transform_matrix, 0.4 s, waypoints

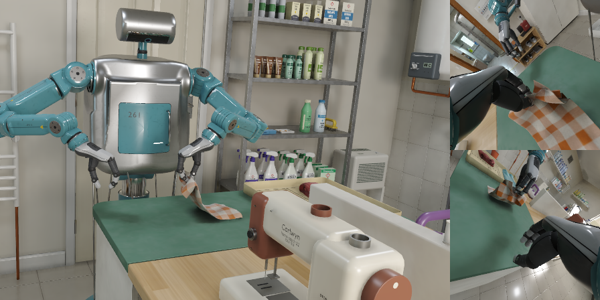R 417 -203 974, 10 14 -99, 60 78 17, 32, tips 15 23 125, 21 70 125, 4 70 125. L 456 55 991, 0 -2 -100, -2 100 -2, 0, tips 15 -39 125, 22 -53 125, 4 -54 125. Base. Camera 1838 -492 1417, -88 43 -21, 42 90 7
right matrix: -0.793 0.601 0.103 0.417 0.609 0.781 0.137 -0.203 0.002 0.172 -0.985 0.974; gripper: 0.032; thumb: 0.015 0.023 0.125; index: 0.021 0.070 0.125; middle: 0.004 0.070 0.125
left matrix: -1.000 -0.025 -0.001 0.456 -0.025 0.999 -0.021 0.055 0.001 -0.021 -1.000 0.991; gripper: 0.000; thumb: 0.015 -0.039 0.125; index: 0.022 -0.053 0.125; middle: 0.004 -0.054 0.125
base: 0.000 0.000 0.000

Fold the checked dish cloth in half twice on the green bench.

right matrix: -0.793 0.600 0.103 0.417 0.609 0.781 0.138 -0.203 0.002 0.172 -0.985 0.973
left matrix: -1.000 -0.024 0.006 0.456 -0.025 0.995 -0.101 0.015 -0.004 -0.101 -0.995 0.971; thumb: 0.017 -0.055 0.119; index: 0.020 -0.044 0.121; middle: 0.004 -0.051 0.123
